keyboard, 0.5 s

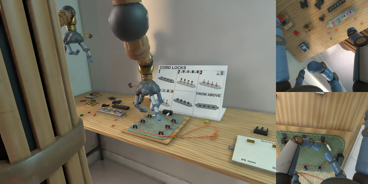R 34 367 892, 0 100 0, 96 0 27, 19, tips 0 -19 163, 146 0 158, 0 20 163, -146 0 158. L -400 75 1119, 0 100 0, 93 0 -36, 195, tips 0 110 179, 144 0 159, 0 -110 179, 26 0 114. Base. Camera 419, -2 27 96, 100 8 0

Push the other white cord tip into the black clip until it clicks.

R> d5 r1 w3 q19
